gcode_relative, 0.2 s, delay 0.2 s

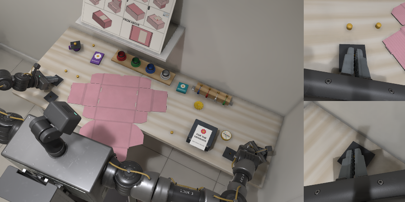R 497 -776 811, 54 -52 -67, -69 -72 0, 5. L 478 388 807, 70 -32 -64, -41 -91 0, 5. Camera -146 -412 2138, 46 16 -87, 38 -93 3

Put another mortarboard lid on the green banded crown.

T1 G91 G1 X4.6 Y13.2 Z28.2 A0.0 B0.0 C1.8 S2.8
T2 G91 G1 X0.0 Y0.0 Z0.0 A0.0 B0.0 C0.0 S2.5
